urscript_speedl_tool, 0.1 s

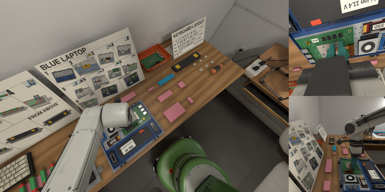R -83 526 59, 0 100 0, -84 0 -54, 12. Base. Head -35 68. Camera 568, 0 93 38, 100 0 0

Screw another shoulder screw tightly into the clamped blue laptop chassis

speedl(in_tool([0.001, 0.003, -0.005, 0.00, -0.01, -0.50]), a=5)
rq_move(194)
set_base([0.000, 0.000, 0.00])
set_head([0.00, 0.00])
